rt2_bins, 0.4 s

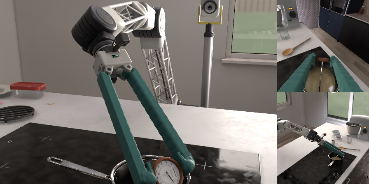R 1224 261 127, 48 60 -64, 78 -63 0, 69. Camera 1759 389 443, -91 -31 -27, -32 95 0

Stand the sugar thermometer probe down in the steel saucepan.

0 128 128 128 128 128 128 131
